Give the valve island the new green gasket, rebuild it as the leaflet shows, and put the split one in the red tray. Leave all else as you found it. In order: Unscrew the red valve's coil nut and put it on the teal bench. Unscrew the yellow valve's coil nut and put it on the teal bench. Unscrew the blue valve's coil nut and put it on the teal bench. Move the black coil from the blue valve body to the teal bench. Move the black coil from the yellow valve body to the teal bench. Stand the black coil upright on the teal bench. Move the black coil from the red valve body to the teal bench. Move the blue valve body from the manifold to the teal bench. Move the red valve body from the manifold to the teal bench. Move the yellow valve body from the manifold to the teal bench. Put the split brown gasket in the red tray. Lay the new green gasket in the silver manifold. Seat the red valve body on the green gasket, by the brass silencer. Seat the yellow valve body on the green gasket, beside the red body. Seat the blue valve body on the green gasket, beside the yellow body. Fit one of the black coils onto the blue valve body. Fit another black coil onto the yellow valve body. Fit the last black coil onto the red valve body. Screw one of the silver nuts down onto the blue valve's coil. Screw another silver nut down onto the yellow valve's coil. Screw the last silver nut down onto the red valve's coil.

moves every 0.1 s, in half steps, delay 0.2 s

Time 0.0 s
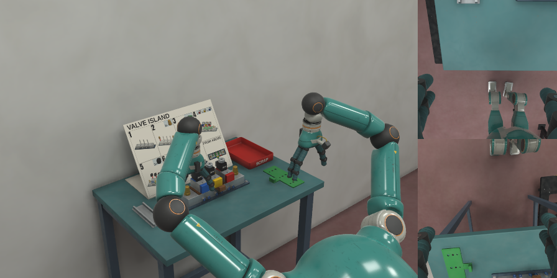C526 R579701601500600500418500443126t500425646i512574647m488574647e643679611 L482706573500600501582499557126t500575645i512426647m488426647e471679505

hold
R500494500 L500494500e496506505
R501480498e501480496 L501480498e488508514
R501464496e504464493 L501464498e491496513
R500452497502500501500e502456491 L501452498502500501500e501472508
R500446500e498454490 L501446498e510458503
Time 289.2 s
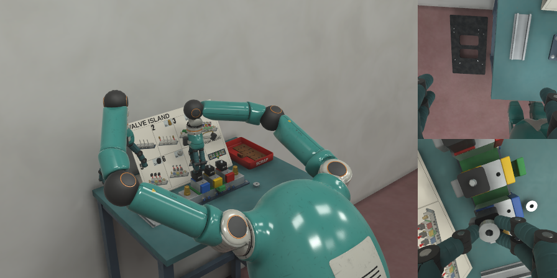C526 R483721642501600501517500401016t500483645i512516646m488516646e554677654 L428687579500600501579499561126t500575645i512426647m488426647e440664514

R494500498499612502500e504482493
R494500498499612502500
R494498498500612500500m500490497
R494498498500610500500e501482490
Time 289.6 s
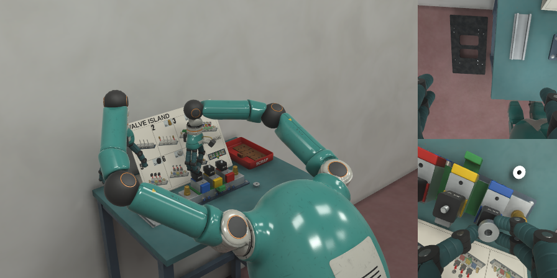C526 R483721642501600500447500415016t500483645i512516646m488516646e555674653 L428686579500600501579499561126t500575645i512426647m488426647e440664514

R493500499500612500500
R494500500500612500500e503480490
R494498500502612501500
R494498500502612501500
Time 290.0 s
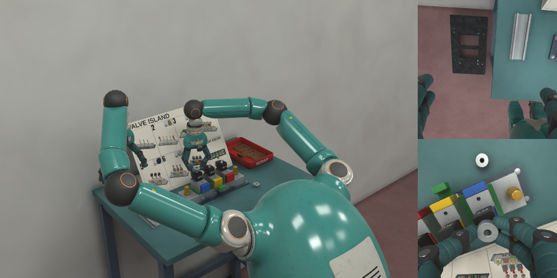C526 R483721642501600500402501482016t500482646i512514646m488515646e555671652 L428686579500600501579499561126t500575645i512426647m488426647e440664514

R494498500500612500500e499480486
R494498500500612500500
R494498500502612501500
R496498502502612501500e502480486
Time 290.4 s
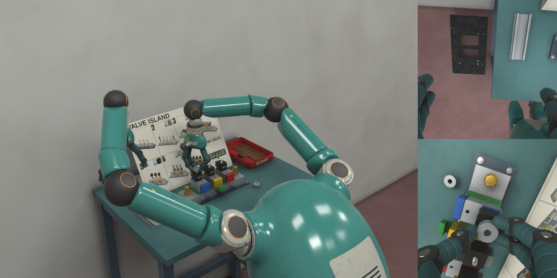C526 R483720642501600500427501569016t500482646i512514646m488515646e556666649 L428687579500600501579499561126t500575645i512426647m488426647e440664514

R496498502500612500500e501488490
R496498502500612500500
R496498502500612500500e500500500
R496498502502612501500
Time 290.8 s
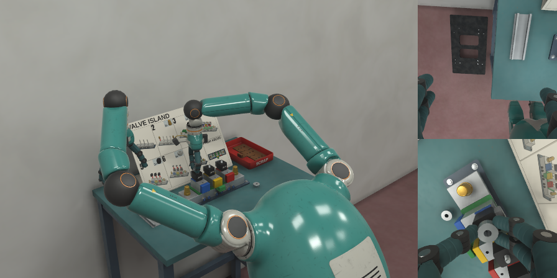C526 R483720642501600500502500600016t500482645i512514646m488515646e556663647 L428687579500600501579499561126t500575645i512426647m488426647e440664514

R496498502502604501500
R497498500500566500500
hold
R499498502500504500500
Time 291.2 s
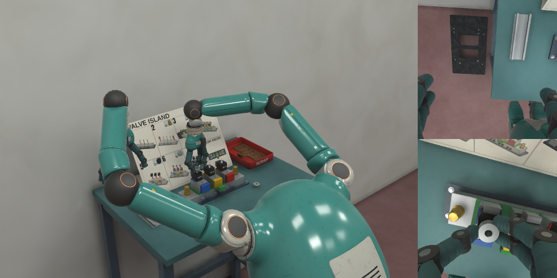C526 R482720642500600500571500571016t500483645i512516646m488516647e556662646 L428687579500600501579499561126t500575645i512426647m488426647e440664514

hold
R499496502
R499492502
R499488502
R500500500500500500500
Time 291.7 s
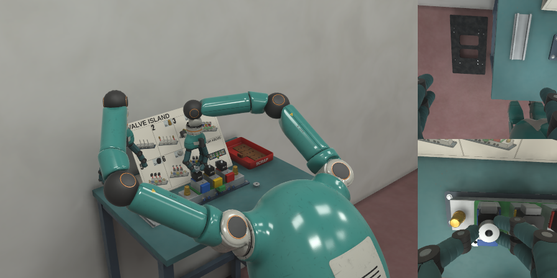C526 R482720642500600500574500567016t500483645i512516646m488516647e556662646 L428687579500600501579499561126t500575645i512426647m488426647e440664514

hold
hold
R499500502
hold
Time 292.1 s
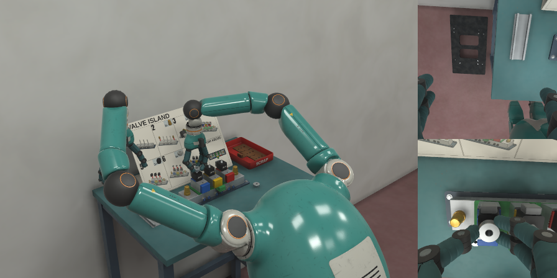C526 R482720642501600500574500567016t500483645i512516647m488517647e556662646 L428687579500600501579499561126t500575645i512426647m488426647e440664514

hold
Rt500515494
R499500502500494503500t500507497i500494498m500494498
R499500502500484503500t500499500i500501500m500501500
R499500502500458500500t500498500i500502500m500502500
R499500502500430500500t500497500i500503500m500503500
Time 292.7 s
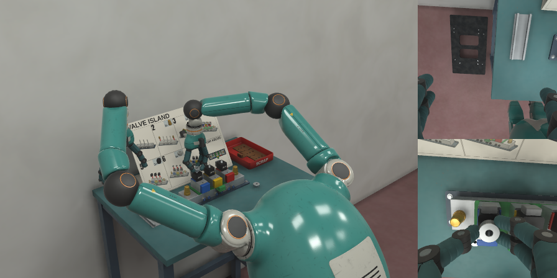C526 R482720642500600500572500570017t500483645i512516647m488517647e556662646 L428687579500600501579499561126t500575645i512426647m488426647e440664514

R500500500500406500500t500497500i500504500m500503500e499514510
R500500500500394500500t500497500m500503500
R500500500500390500500
R500500500499390502500i500502500e498516511
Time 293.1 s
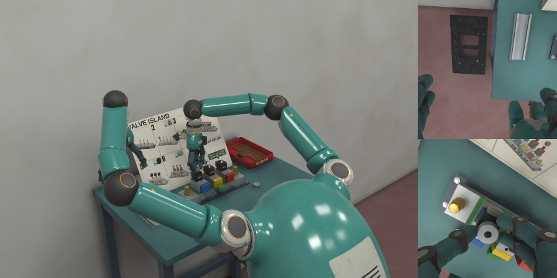C526 R482720642500600500513500599025t500478646i512520647m488521647e556666649 L428687579500600501579499561126t500575645i512426647m488426647e440664514

R502500501499390502500i500501500
R501500498500388500500
R501500498500388500500e496516507
R500500500500388500500
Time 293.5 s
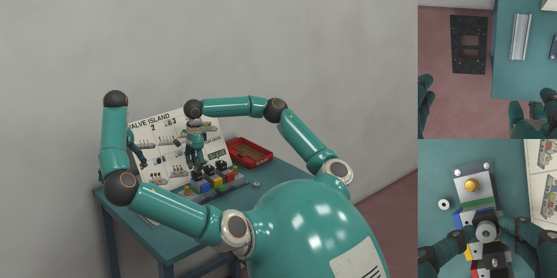C526 R482720642500600499444500583028t500477646i512522647m488523647e556669651 L428687579500600501579499561126t500575645i512426647m488426647e440664514

R500500500502390501500
R500500500500390500500e496514505
R500500500500388500500
R500500500499388502500
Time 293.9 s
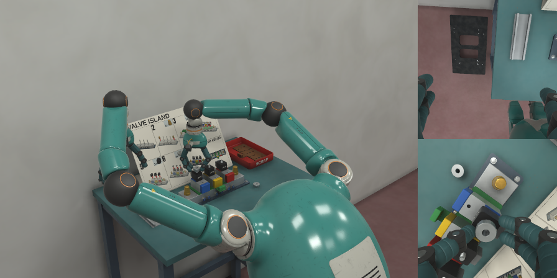C526 R482720642500600500401500514028t500477646i512522647m488523647e555673653 L428687579500600501579499561126t500575645i512426647m488426647e440664514

R500500500499388502500e498514506
R500500500502390501500
R501500498502390501500
R501500498500388500500e497510503
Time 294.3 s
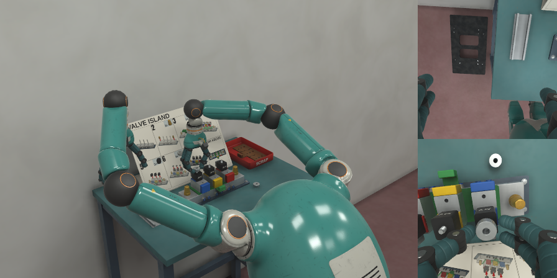C526 R482720642500600500423500436028t500477646i512522647m488523647e554676654 L428687579500600501579499561126t500575645i512426647m488426647e440664514

R500500500500388500500
R500500500500390500500
R500502500502390501500e499512504
R502500501502388501500
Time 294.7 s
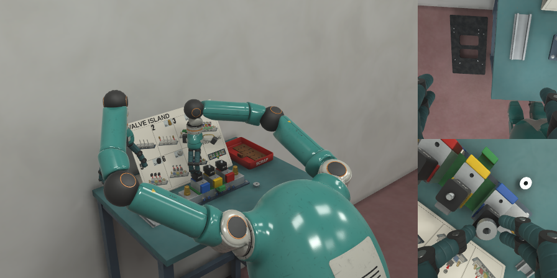C526 R483720642500600500506500400028t500477646i512522647m488523647e553680655 L428687579500600501579499561126t500575645i512426647m488426647e440664514

R502498501500388500500
R500500500500390500500e496510502
R500500500502390501500
R500500500502396501500
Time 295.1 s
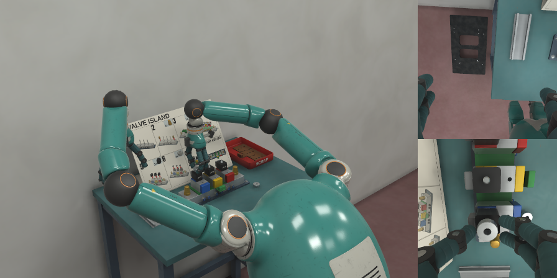C526 R483720642500600500578500437028t500477646i512522647m488523647e553682656 L428687579500600501579499561126t500575645i512426647m488426647e440664514

R500502500500434500500e502504501
hold
R500498500500496500500
hold
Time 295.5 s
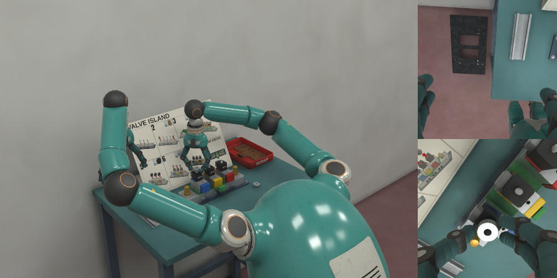C526 R483720642500600500598500482028t500477646i512522647m488523647e553683656 L428687579500600501579499561126t500575645i512426647m488426647e440664514

hold
R500500500500502500500t500504500i500495500m500494500
R500500500500504500500t500505500
R500500500500506500500t500505500i500495500m500494499
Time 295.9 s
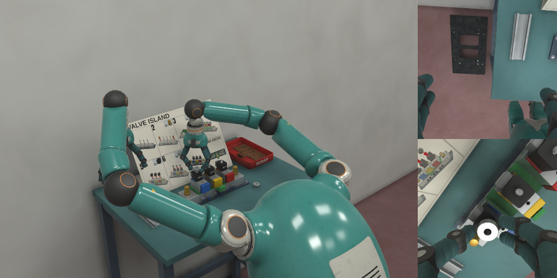C526 R483720642500600500598500482028t500477646i512522647m488522647e553683656 L428687579500600501579499561126t500575645i512426647m488426647e440664514

R500500500500506500500t500501499i500499499m500498499
R501500498500504500500t500506497i500496498m500495498
R501500498500506500500t500512495i500492497m500491497
R500500500500510500500t500516494i500489496m500489496
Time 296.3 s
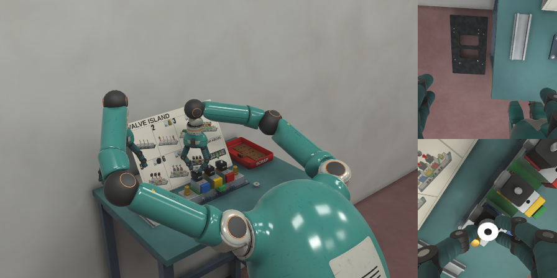C526 R483720642500600500598500479020t500480646i512517646m488517647e553683656 L428687579500600501579499561126t500575645i512426647m488426647e440664514

R500500500500518500500
R500500500500538500500t500515494
R500500500500560500500t500515494m500490496
R501500498498582499500e504490498
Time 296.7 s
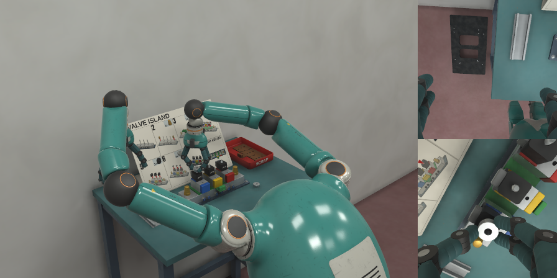C526 R483720642500600500593500463016t500482645i512516646m488515646e553683656 L428687579500600501579499561126t500575645i512426647m488426647e440664514

R501500498498600499500
R501500498500610500500
R501500498500612500500e503486497
R501500498498612499500
